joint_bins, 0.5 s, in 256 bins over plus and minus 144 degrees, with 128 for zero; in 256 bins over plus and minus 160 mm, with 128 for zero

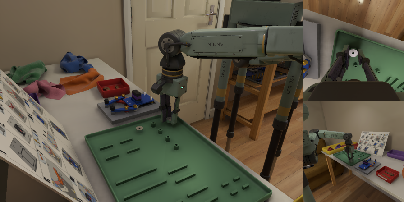R joints -48 108 85 130 73 82 -79, 565 -117 37, 0 0 -100, 5 100 0, 22. Torso joints 589. Camera 1118 265 436, -68 -57 -45, -64 76 1

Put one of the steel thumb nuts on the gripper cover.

139 129 122 126 124 133 86 27 127
